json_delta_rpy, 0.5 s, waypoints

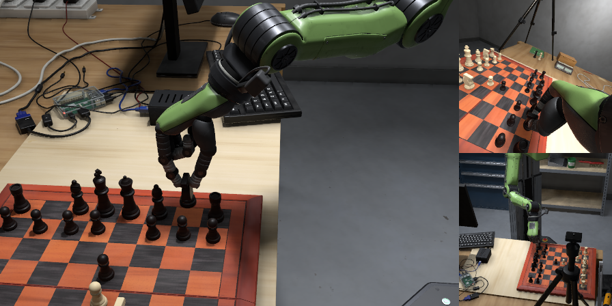R 566 -348 869, 15 13 -98, 67 -74 0, 1, tips 15 35 124, 16 57 125, 7 45 63, -10 42 56. Camera 865 125 1291, -52 -64 -56, -77 63 -2

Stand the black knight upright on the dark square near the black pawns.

{"arm": {"position": {"x": 8.3, "y": 2.8, "z": 29.0}, "rotation": {"roll": 0.0, "pitch": -0.1, "yaw": -1.0}, "grip": 0.00, "thumb": {"thumb_x": 0.9, "thumb_y": 8.9, "thumb_z": -3.1}, "index": {"index_x": 2.0, "index_y": -9.3, "index_z": -3.0}, "middle": {"middle_x": -0.1, "middle_y": -0.6, "middle_z": 0.5}, "ring": {"ring_x": 0.0, "ring_y": -0.4, "ring_z": 0.3}}}
